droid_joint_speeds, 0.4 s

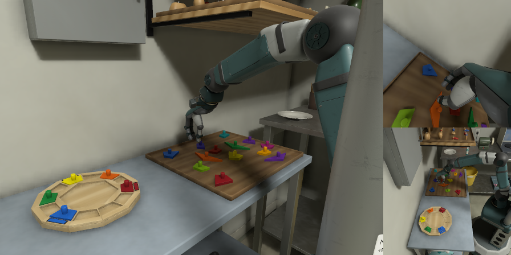R joints -17 13 99 32 -3, 596 173 89, -2 -4 -100, 95 33 -3, 24, tips 15 28 124, 24 66 125, 7 67 125. Torso joints 395. Base. Camera -216 356 367, 94 -20 -28, -20 -98 1

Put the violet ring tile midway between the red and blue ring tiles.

[0.50, 0.26, -0.34, 0.10, 0.06, 0.75, 0.000, 0.000, 0.000, 0.000, 0.000, 0.000, 0.000, 0.000, 0.000, 0.000, 0.000, 0.000, 0.000]
